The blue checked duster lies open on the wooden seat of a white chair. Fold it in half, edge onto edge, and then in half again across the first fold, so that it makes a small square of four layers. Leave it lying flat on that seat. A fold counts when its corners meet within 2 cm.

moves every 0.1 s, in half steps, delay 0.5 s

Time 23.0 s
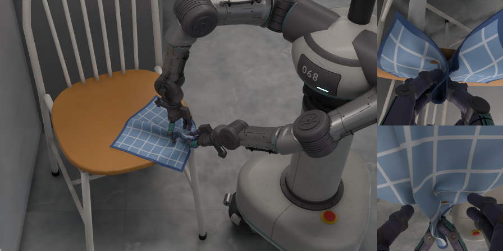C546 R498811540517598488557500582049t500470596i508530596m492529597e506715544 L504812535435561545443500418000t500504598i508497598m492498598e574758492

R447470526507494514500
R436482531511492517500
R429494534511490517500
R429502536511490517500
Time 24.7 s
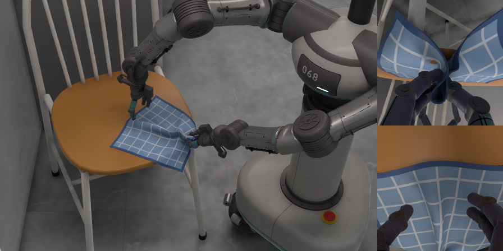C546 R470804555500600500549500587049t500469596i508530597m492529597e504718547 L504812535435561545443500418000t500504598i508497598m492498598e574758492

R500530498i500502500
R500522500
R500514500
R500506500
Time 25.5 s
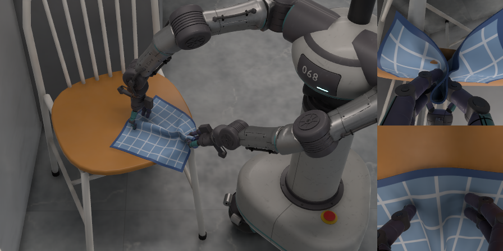C546 R470815555500600500549500587044t500472596i508527597m492527597e503728547 L504812535435561545443500418000t500504598i508497598m492498598e574758492

R500502500
Rt500505500i500495500m500495500
Rt500505500i500495500m500495500
Rt500505500i500495500m500495500
Rt500505500i500495500m500495500
Rt500505500i500495500m500495500
R502500500t500505500i500495500m500495500
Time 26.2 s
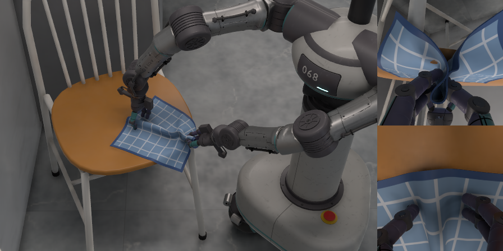C546 R470815555500600500549500587035t500477596i508523597m492523597e503728547 L504812535435561545443500418000t500504598i508497598m492498598e574758492

Rt500505500i500496500m500496500
R500502500t500505500i500496500m500496500
Rt500504500i500496500m500496500
Rt500504500i500496500m500496500
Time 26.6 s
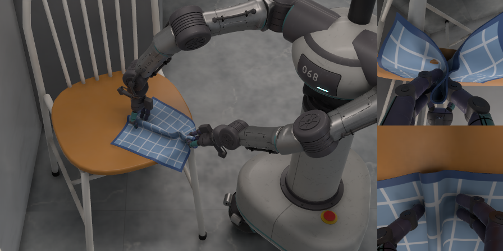C546 R470815555500600500549500587024t500482596i508517596m492518596e503728547 L504812535435561545443500418000t500504598i508497598m492498598e574758492

Rt500504500i500496500m500496500
Rt500504500i500496500m500496500
Rt500504500i500496500m500496500
Rt500504501i500496501m500496501
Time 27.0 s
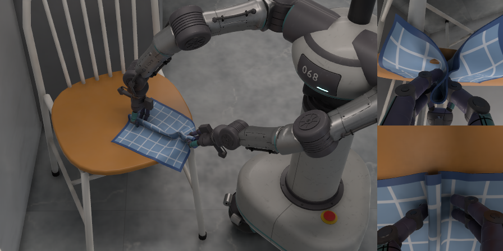C546 R470815555500600500549500587015t500487596i508513596m492514596e503728547 L504812535435561545443500418000t500504598i508497598m492498598e574758492

Rt500504501i500496501m500496501
Rt500504500i500496500m500496500
Rt500505500i500495500m500495500
Rt500505500i500494500m500494500
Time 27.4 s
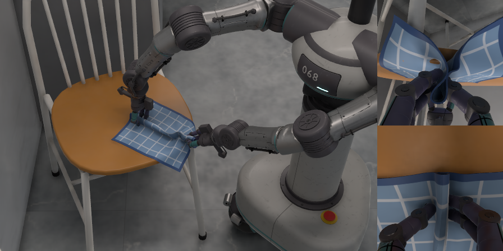C546 R470815555500600500549500587006t500492596i508508596m492509596e503728547 L504812535435561545443500418000t500504598i508497598m492498598e574758492

R500502500t500504500
Rt500500499i500493499m500493499
R502502500t500504498i500496498m500495498
Rt500509496i500493497m500493497
Rt500514493i500490495m500491495
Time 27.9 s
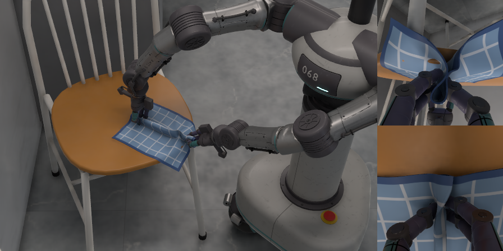C546 R470815555500600500549500587000t500495597i508506598m492506598e503728547 L504812535435561545443500418000t500504598i508497598m492498598e574758492

R500502500t500516492i500488494m500490494
hold
hold
hold
hold
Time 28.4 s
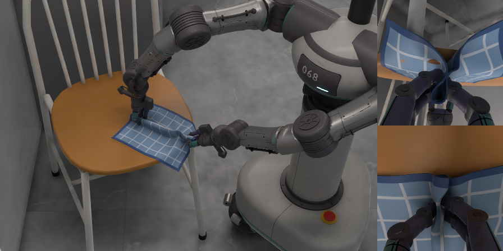C546 R470815555500600500549500587000t500495597i508504598m492503598e503728547 L504812535435561545443500418000t500504598i508497598m492498598e574758492

hold
R498496500500500502500 L498494498
R497488497 L497486495498500502500
R495474495497500503500 L495474493495500503500
R492460490493502503500 L492464490495500503500
R488452487491504504500 L485456483493500503500
R485448484490504506500 L482450478491502504500
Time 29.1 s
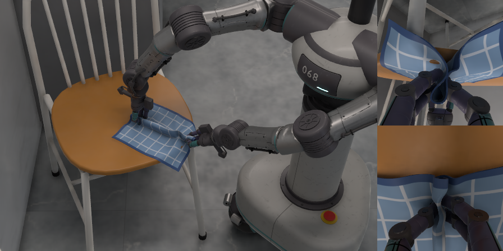C546 R470815555500600500549500587000t500496597i508504598m492504597e503727547 L504812535435561545443500418000t500504598i508497598m492498598e574758491

R482448480488504508500 L479450475489502506500
R478450477486506509500 L476454470488500508500
R477454475486508509500 L472458467486500507500
R475458474486508509500 L471462463484500507500
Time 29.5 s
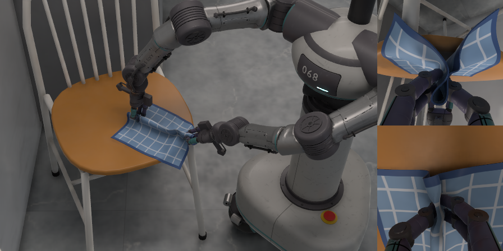C546 R468807553497600496550505586000t500496597i508504598m492504597e503721548 L502805532434562543443496418000t500504598i508497598m492498598e573755488

R477466475484506509500 L473468465486500507500
R478474477486506509500 L474474470488500508500
R483482482488504508500 L480484479490500506500
R490488490493502505500 L488492487493500503500
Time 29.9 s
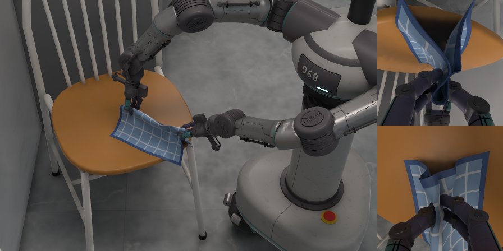C546 R464798549491599488553515584000t500496597i508504598m492504597e505713549 L498796527432562538443487419000t500504598i508497598m492498598e571747485

R495494495 L495496493
hold
L500500500500500502500
hold
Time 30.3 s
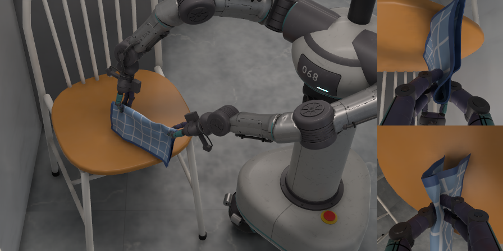C546 R459791543484596477555528579000t500496597i508504598m492503597e505710551 L491789519428562532444476421000t500504597i508497598m492498598e570743486

hold
hold
hold
hold
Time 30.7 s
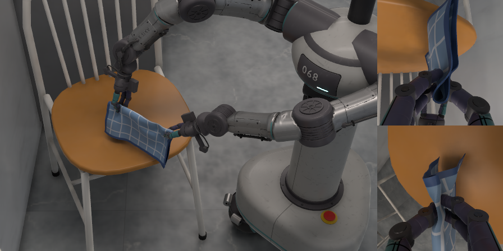C546 R458790542483596476555529578000t500496597i508504598m492503597e505710551 L491789518428562531444474421000t500504597i508497598m492498598e570743486

hold
hold
hold
hold
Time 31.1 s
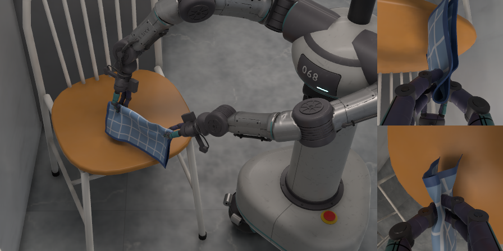C546 R458790542483596476555529578000t500496597i508504598m492503597e505710551 L491789519428562531444474421000t500504597i508497598m492498598e570743486

hold
hold
hold
hold
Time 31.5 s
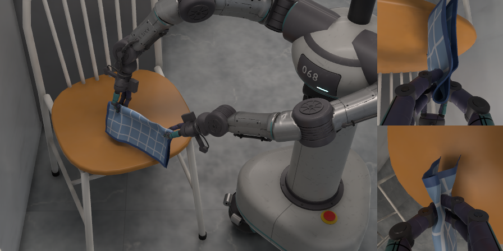C546 R458790542483596476555529578000t500496597i508504598m492503597e505710551 L491789519428562531444474421000t500504597i508497598m492498598e570743486

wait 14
R503502505 L503504505
R508508510 L508510510
R513518517 L514518519e504518499
R517524524 L519526525e508528500
R520528529 L522532529
R522532529 L524532532
R522534531 L522532531
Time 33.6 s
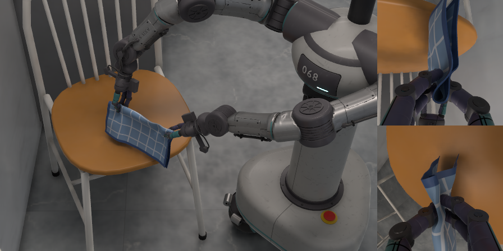C546 R459791544483596476555529578000t500496597i508504598m492503597e505710552 L492790520428562531444474421000t500504597i508497598m492498598e570743486

R522532531 L522534531
R522532529 L522534531
R522534529 L522534531
R520534529 L522534531
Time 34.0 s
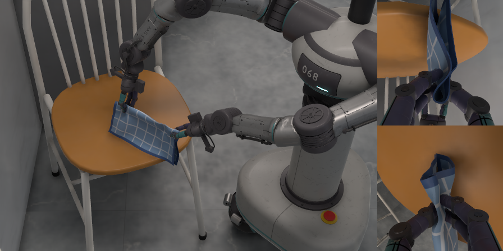C546 R463797549483596476555529578000t500496597i508504598m492503597e503711558 L496796526428562531444474421000t500504597i508497598m492498598e572750486

R522532531 L524534532
R522528531 L524530532
R522524531 L524526532
R521520527 L521522527
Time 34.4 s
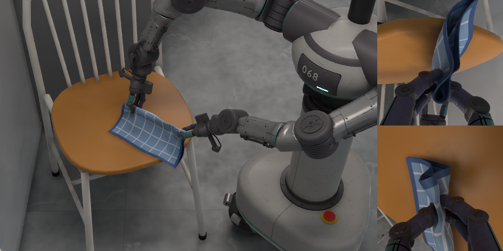C546 R468805556483596476555529578000t500496597i508504598m492503597e501714566 L501805533428562531444474421000t500504597i508497598m492498598e574757489

R516514522 L517516524
R511508515 L513510517
R508502510 L508504512
hold
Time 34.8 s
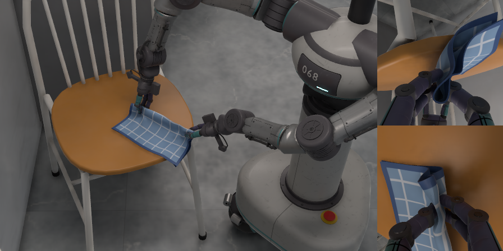C546 R472811562483596476555529578000t500496597i508504598m492503597e500718576 L505810539428562531444474421000t500504597i508497598m492498598e577764493

hold
R500500500
hold
hold
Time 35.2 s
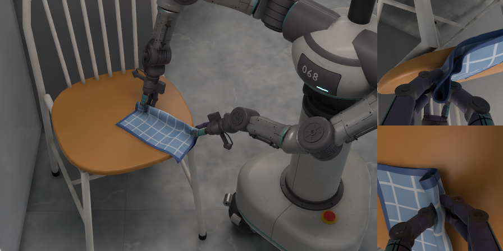C546 R475813565483596476555529578000t500496597i508504598m492503597e501720581 L508813543428562531444474421000t500504597i508497598m492498598e579767496

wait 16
Rt500514493i500489495 L502500500t500483490
R502498502t500505496i500497497m500498498 Lt500492495i500505497m500505497
R503496505t500488500i500513500m500514501 L506500501t500511500i500487500m500487500
R505494507t500476499i500524499m500524500 L510498502t500524499i500475499m500475499
R508490510t500473499i500525499m500526499 L515496499t500527498i500472498m500472498
R510484512t500481499i500518499m500518499 L522496492t500519499i500480499m500480499
R513476517t500492499m500509499 L532492486i500490499m500490499
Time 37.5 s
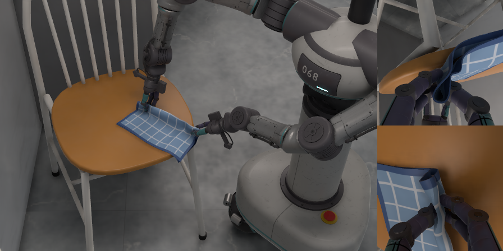C546 R475813566483596476555529578000t500496597i508504598m492503597e501720582 L508813543428562531444474421000t500504597i508497598m492498598e579767496

R515468517500504498500t500498500i500503500m500503500 L534486483m500497500
R514462509499516494500 L527476489500500498500i500499500
R513458495500532490500 L517470496
R512468480499552484500 L516464491503500495500
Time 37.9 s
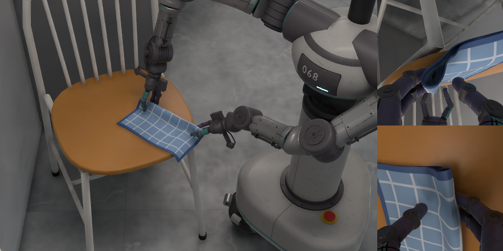C546 R476811567483596476555529578039t500474596i508524597m492524597e502717584 L511812543428562531444474421038t500526597i508476598m492476597e581768493

R511482470500568480500 L520462482504500491500
R510494463503574478500e497490407 L524466473504500489500
R510500461503574478500 L526470467506500489500
R510504461504576480500 L526476463507500487500
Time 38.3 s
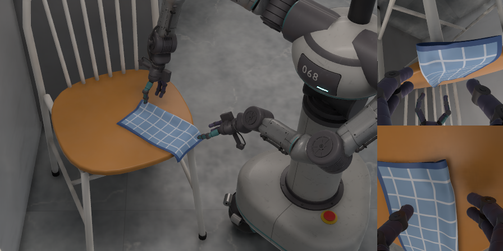C546 R479803569484596478565527571049t500470596i508530597m492530597e504709583 L517808540428562531444475421049t500530596i508470597m492470597e583768486

R510506463506576483500 L527482459507498485500
R510508463505576485500 L529490459507498485500e518474457
R510510463507576487500 L529496461507498485500
R509510467508570490500 L528500465505498487500
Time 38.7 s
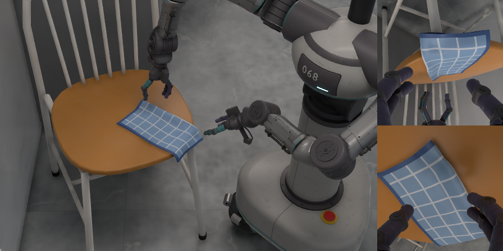C546 R481801563489598485593516535049t500470596i508530597m492530597e504706564 L522802536432566533443481420049t500530596i508470597m492470597e584764477

R508508471508560491500 L525504469504500489500
R506506481505544495500 L517506479504500493500
R504504489503528497500 L511504488503500495500
R503502497 L505502495
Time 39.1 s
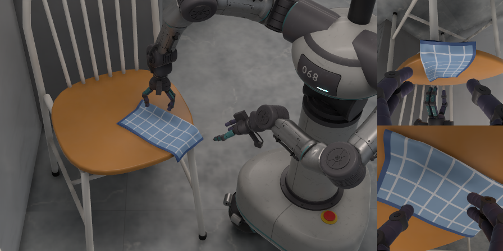C546 R483802556495600494598503480049t500470596i508530597m492530597e508711543 L528798527439571536442491419049t500530596i508470597m492470597e588758468

R500500500500504500500
R500500500
hold
hold
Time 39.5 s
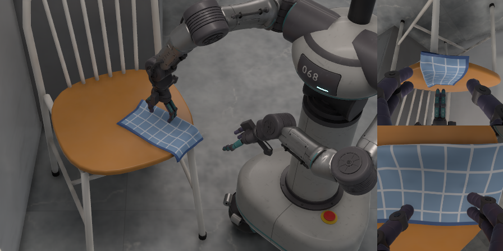C546 R485804550499600500583500445049t500470596i508530597m492530597e512716534 L532799522444574538442498418049t500530596i508470597m492470597e591757464

R502508502
R503516503
R503528503
R505536503
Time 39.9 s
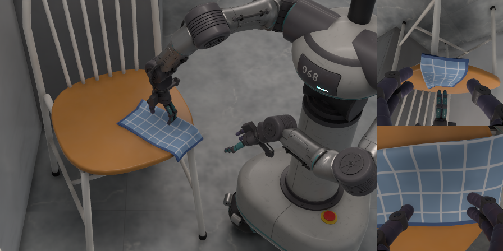C546 R485805550500600500581500442049t500470596i508530597m492530597e512716534 L533800521445574538442499419049t500530596i508470597m492470597e591756463

R505536503
R503530503
R502522502
R500512500
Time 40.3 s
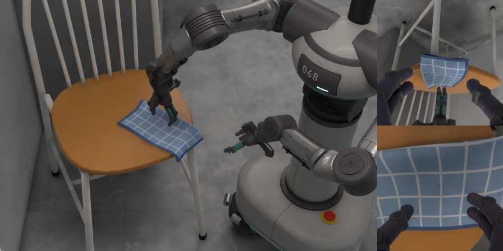C546 R486809550500600500581500442049t500470596i508530597m492530597e511718534 L533800521445574538442499419049t500530596i508470597m492470597e591756463

R500506500
hold
hold
R500502500t500504500i500496500m500496500
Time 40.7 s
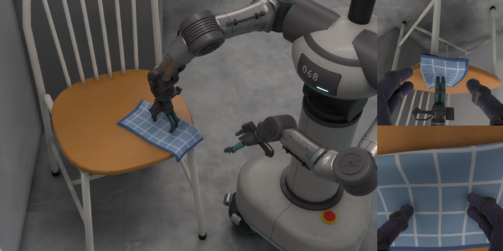C546 R486815551500600500581500442049t500470596i508530597m492530597e509723536 L533800521445574538442499419049t500530596i508470597m492470597e591757463

Rt500505500i500495500m500495500
hold
R500500500t500505500i500495500m500495500
Rt500505500i500495500m500495500
R500502500t500505500i500495500m500495500
Rt500505500i500495500m500495500
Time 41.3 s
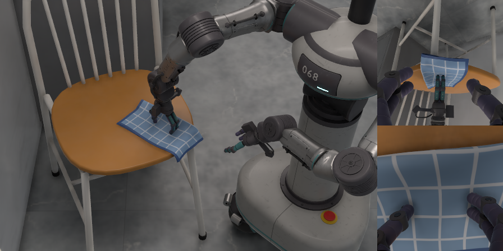C546 R487815551500600500581500442044t500473596i508527596m492528596e509724536 L533800521445574538442499419049t500530596i508470597m492470597e591757463

Rt500505500i500495500m500495500
Rt500505500m500495500
Rt500505500i500496500m500496500
Rt500505500i500496500m500496500
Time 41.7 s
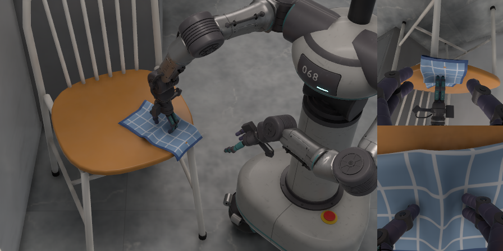C546 R487815551500600500581500442036t500477596i508523596m492524596e509724536 L533800521445574538442499419049t500530596i508470597m492470597e591757463

R500500500t500505500i500496500m500496500
Rt500505500i500496500m500496500
R500502500t500505500i500496500m500496500
Rt500505500m500496500
Rt500504500i500496500m500496500
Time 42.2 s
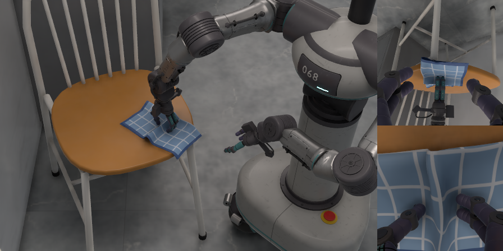C546 R487815551500600500581500442025t500482596i508519596m492519596e509724536 L533800521445574538442499419049t500530596i508470597m492470597e591757463

Rt500504501i500496501m500496501
Rt500504501m500496501
Rt500504500i500496500m500496500
Rt500505500i500495500m500495500
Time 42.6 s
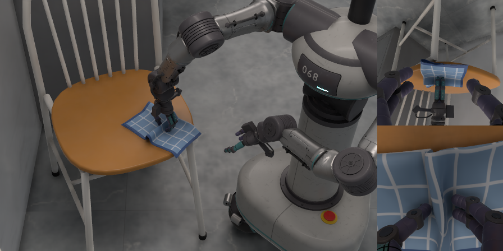C546 R486815551500600500581500442014t500489596i508514596m492514596e509724536 L533800521445574538442499419049t500530596i508470597m492470597e591756463

Rt500505500i500495500m500495500
Rt500505500i500495500m500495500
R502502500t500501500i500494500m500494500
Ri500493499m500493499
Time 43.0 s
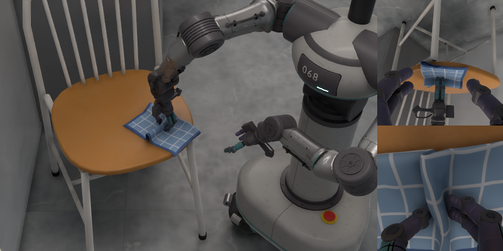C546 R486815551500600500581500442005t500494596i508510597m492510597e509723536 L533800521445574538442499419049t500530596i508470597m492470597e591756463

Rt500501499i500493499m500492499
R500502500i500492499m500492499
Ri500492499m500492499
Ri500492499m500492499
Rt500509497i500494497m500493497
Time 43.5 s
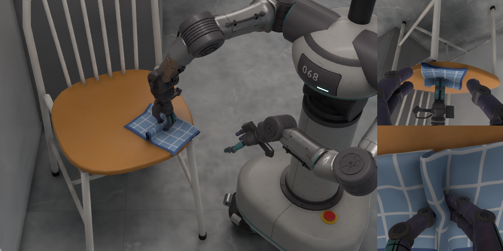C546 R487815551500600500581500442002t500494597i508508598m492508598e509723536 L533800521445574538442499419049t500530596i508470597m492470597e591757463

Rt500514494i500491495m500491495
Rt500518491i500489493m500488493
Rt500517492
R500504500
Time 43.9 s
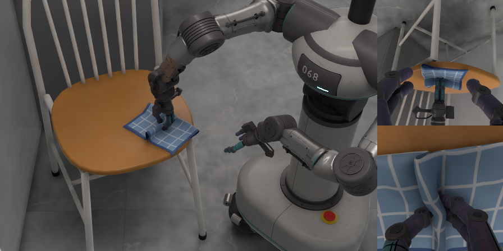C546 R487814551500600500581500442001t500491598i508503599m492503599e509723536 L533800521445574538442499419049t500530596i508470597m492470597e591757463

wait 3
R500494500
R502488498499500496500
R505474497495500493500
R507460495492502490500
R510450494491502486500
R512446492488500481500
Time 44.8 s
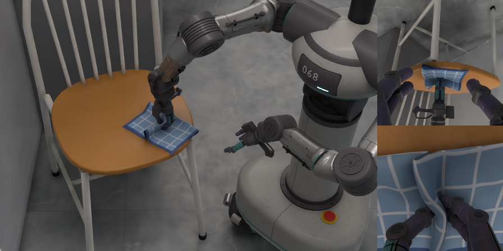C546 R486814551500600500581500442000t500493597i508504598m492504598e509723535 L533800521445574538442499419049t500530596i508470597m492470597e591757463

R512448490484500478500
R514452491485500476500
R514458491485500476500
R517464489483500476500
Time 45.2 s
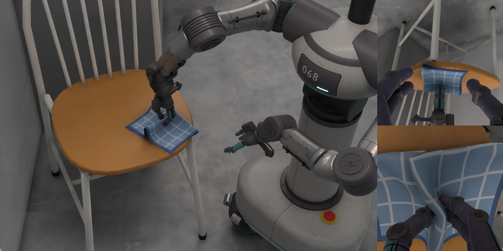C546 R488805550509599494580489442000t500493597i508504598m492504598e511717535 L533800521445574538442499419049t500530596i508470597m492470597e591756463

R514472491483500476500
R512478490486500479500
R508486493491500486500
R507492495493500492500
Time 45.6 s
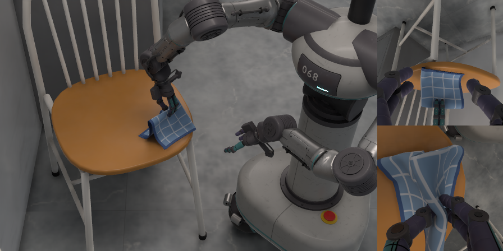C546 R492795547525595483577469444000t500493597i508504598m492505598e511712537 L533800521445574538442499419049t500530596i508470597m492470597e591756463

hold
R500498500498500498500
hold
hold
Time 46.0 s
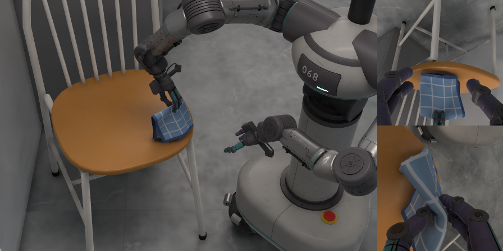C546 R494791546537589475572455447000t500494597i508504598m492505598e510710540 L533800521445574538442499419049t500530596i508470597m492470597e591756463

hold
hold
hold
hold
